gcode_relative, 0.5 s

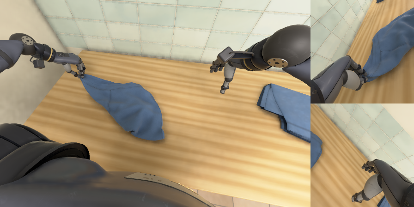R 491 -103 1031, 0 0 -100, 93 36 0, 87, tips 15 -5 124, 21 97 125, 4 99 125, -12 99 122, -28 99 105. L 455 521 905, 0 1 -100, -76 64 0, 0, tips 17 -37 123, 22 -50 126, 5 -46 125, -12 -47 122, -28 -49 109. Base. Head 17 57. Camera 116 20 1369, 52 16 -84, 30 -96 0

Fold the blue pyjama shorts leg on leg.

T1 G91 G1 X12.7 Y91.8 Z-19.5 A-0.2 B0.3 C6.5 S53.8
T1 M100 (thumb) 0.2 14.2 0.2
T1 M100 (index) -0.1 -11.9 0.2
T1 M100 (middle) 0.1 -11.4 0.0
T1 M100 (ring) 0.1 -11.7 0.1
T1 M100 (little) 0.6 -10.9 1.5
